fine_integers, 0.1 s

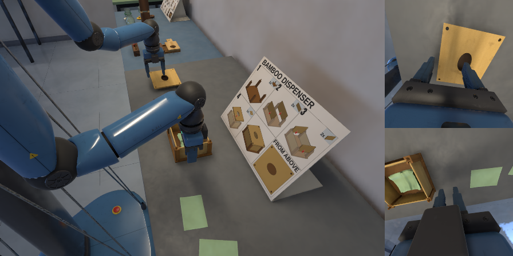R 415 -114 107, 0 1 -100, -12 -99 -1, 22. L 447 496 56, 0 0 -100, 100 -6 0, 68. Base. Camera 262 -542 657, 25 68 -69, 94 -35 0
41526,-11375,10717,-31289,1960,16,2176,44717,49621,5574,22808,21581,-39,6775,0,0,0

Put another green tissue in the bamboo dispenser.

40024,-16340,9890,-31355,2240,58,2176,44721,49626,5563,22813,21586,-35,6775,6,7,1
